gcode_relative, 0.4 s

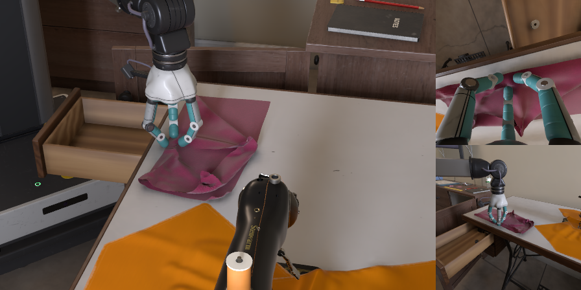R 928 18 775, 1 0 -100, 0 100 0, 21, tips 0 -19 147, 16 9 146, -16 9 146. Camera 1883 -502 1458, -71 46 -54, 54 84 0

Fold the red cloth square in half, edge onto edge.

G91 G1 X0.0 Y0.0 Z0.0 A0.0 B0.0 C0.0 S11.2
M100 (thumb) 0.0 6.4 0.0
M100 (index) -4.6 -2.4 0.5
M100 (middle) 4.5 -2.6 0.2
